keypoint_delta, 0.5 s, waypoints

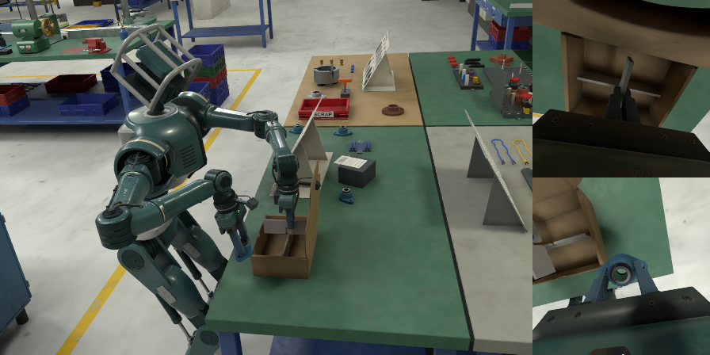R -135 834 1206, 23 97 -7, -24 -1 -97, 45. L 7 872 1354, 0 100 0, -20 0 -98, 5. Base. Camera 986, -4 46 89, 100 8 0

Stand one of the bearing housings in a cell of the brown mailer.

R500499500497499491502499510 L500515498501500504500500495 B500500500
